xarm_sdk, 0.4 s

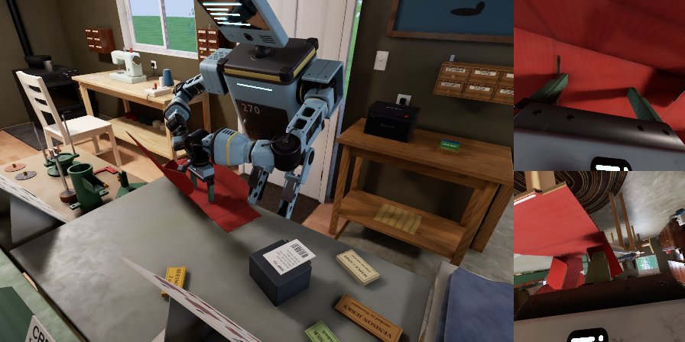R 328 -204 840, 28 79 -55, -94 34 1, 0. L 467 -12 815, 1 0 -100, -24 -97 0, 109. Base. Camera 1112 695 1424, -72 -50 -48, -58 81 2
right.set_servo_cartesian([328.0, -204.4, 840.4, 179.5, 56.8, -110.3])
right.set_gripper_position(0)
left.set_servo_cartesian([466.6, -12.2, 814.8, -180.0, -0.4, -13.6])
left.set_gripper_position(844)
base.move(0.0, 0.0, 0.0)

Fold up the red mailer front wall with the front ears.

right.set_servo_cartesian([355.4, -188.8, 847.5, 179.2, 55.9, -109.5])
left.set_servo_cartesian([465.9, -11.5, 799.8, -179.8, -0.1, -14.0])
left.set_gripper_position(847)
